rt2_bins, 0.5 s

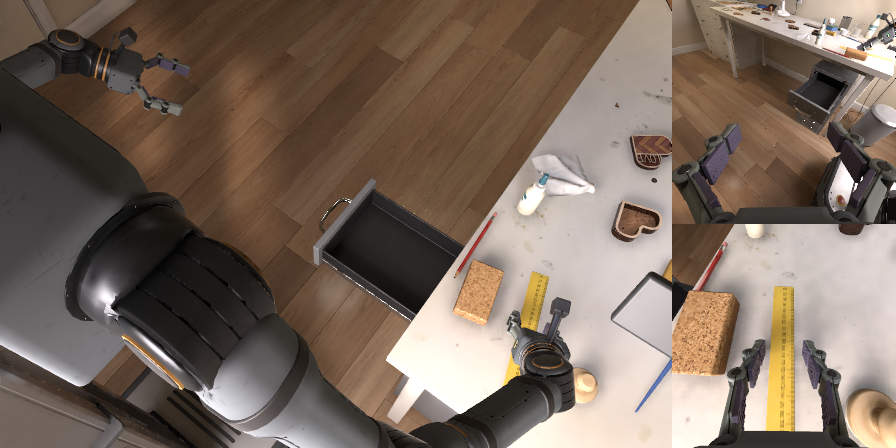R 489 -500 761, 63 18 -75, 26 -96 -1, 50. L 465 313 844, 51 -75 -42, -78 -61 14, 106. Camera 16 -386 1747, 38 26 -89, 60 -80 2

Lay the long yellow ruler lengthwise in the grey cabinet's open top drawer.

0 128 128 128 128 128 128 230 128 128 128 128 128 128 0
